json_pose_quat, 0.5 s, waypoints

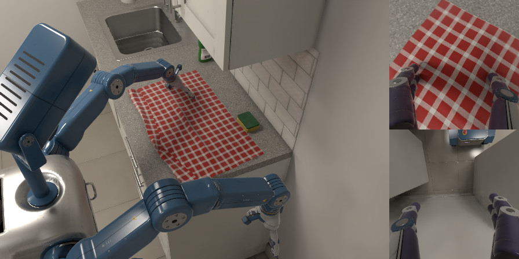R 659 -225 1015, 0 0 -100, 0 100 0, 126, tips 0 -75 146, 12 74 147, -12 74 147. L 695 639 928, 39 30 -87, 56 -83 -3, 126, tips 0 74 146, 12 -74 146, -12 -75 147. Camera 253 -686 2095, 25 65 -72, 93 -38 -2
{"right": {"position": [0.659, -0.225, 1.015], "rotation": [0.001, 0.000, -1.000, 0.000], "gripper": 0.126, "thumb": [0.000, -0.075, 0.146], "index": [0.012, 0.074, 0.147], "middle": [-0.012, 0.074, 0.147]}, "left": {"position": [0.695, 0.639, 0.928], "rotation": [0.090, -0.927, -0.277, -0.237], "gripper": 0.126, "thumb": [0.000, 0.074, 0.146], "index": [0.012, -0.074, 0.146], "middle": [-0.012, -0.075, 0.147]}}

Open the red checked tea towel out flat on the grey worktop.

{"right": {"position": [0.659, -0.225, 1.014], "rotation": [0.000, 0.000, -1.000, 0.000]}, "left": {"position": [0.673, 0.610, 0.967], "rotation": [0.079, -0.959, -0.201, -0.182], "gripper": 0.096, "thumb": [0.000, 0.057, 0.146], "index": [0.012, -0.052, 0.147], "middle": [-0.012, -0.052, 0.147]}}
